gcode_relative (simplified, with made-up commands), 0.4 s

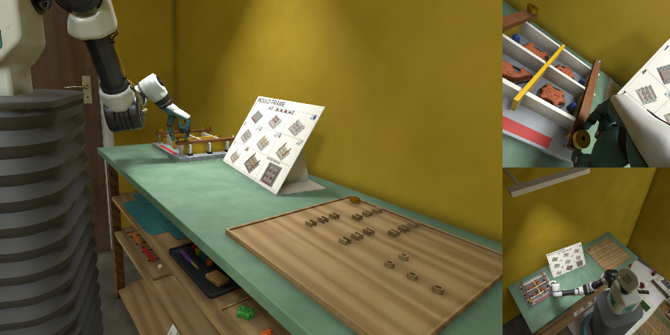R 509 -405 875, 0 0 -100, 23 -97 -1, 20, tips 16 22 124, 16 71 125, 6 43 73, -10 40 62, -22 39 56. Base. Camera -813 -346 1126, 93 -25 -27, -25 -97 5

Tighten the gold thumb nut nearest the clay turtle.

G91 G1 X0.6 Y0.6 Z0.2 A0.1 B-0.4 C46.4 S20.4
M100 (ring) 0.0 0.0 1.6
M100 (little) 1.0 -0.9 0.0
